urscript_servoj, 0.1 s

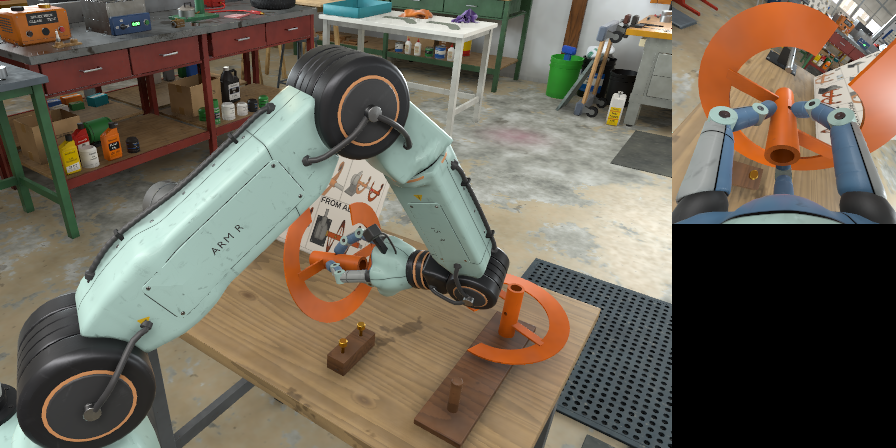R joints 20 38 102 60 91 -63, 418 67 184, -12 95 -29, 99 12 -2, 22, tips 0 -18 145, 14 10 144, -20 10 146. Torso joints 255. Base. Camera -154 -451 694, 64 59 -49, 68 -73 2
servoj([0.3445, 0.6581, 1.7882, 1.0550, 1.5886, -1.0922])
rq_move(215)
set_thumb([0.000, -0.018, 0.145])
set_index([0.014, 0.010, 0.144])
set_middle([-0.020, 0.010, 0.146])
set_torso([0.255])
set_base([0.000, 0.000, 0.0000])

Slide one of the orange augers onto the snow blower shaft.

servoj([0.3003, 0.7287, 1.8022, 1.1567, 1.6649, -1.1527])
rq_move(241)
set_thumb([0.000, 0.005, 0.132])
set_index([-0.012, -0.006, 0.125])
set_middle([0.014, -0.007, 0.123])
